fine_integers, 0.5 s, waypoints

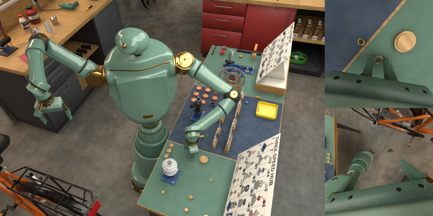R 306 -419 1269, 0 0 -100, 0 -100 0, 110. L 357 223 863, 0 0 -100, 100 0 0, 25. Base. Camera 1147 38 2143, -68 4 -73, 13 99 -8
30574,-41950,126910,-31414,-47,-50,11000,35674,22252,86319,22234,22178,23,2503,0,0,0

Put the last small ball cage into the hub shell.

30564,-41949,126912,-31412,-47,-46,11000,35697,22239,88390,22215,22173,37,1714,9,19,1
